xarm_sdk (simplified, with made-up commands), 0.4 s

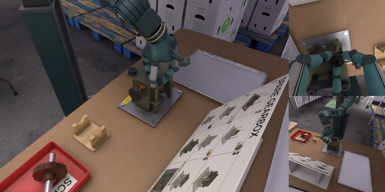R 257 -431 164, 0 0 -100, -100 0 0, 25, tips 0 -20 151, 18 10 151, -19 11 151. Base. Camera 120 -893 571, 14 69 -70, 98 -19 1
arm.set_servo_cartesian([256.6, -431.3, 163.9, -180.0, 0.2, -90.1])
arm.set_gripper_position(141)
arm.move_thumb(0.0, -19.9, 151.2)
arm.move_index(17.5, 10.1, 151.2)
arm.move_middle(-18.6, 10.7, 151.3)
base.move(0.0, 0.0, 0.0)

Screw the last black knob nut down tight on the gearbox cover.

arm.set_servo_cartesian([257.6, -430.9, 163.9, -180.0, 0.1, -89.8])
arm.set_gripper_position(179)
arm.move_thumb(0.0, -23.7, 151.6)
arm.move_index(20.5, 12.3, 151.9)
arm.move_middle(-22.3, 12.7, 151.9)
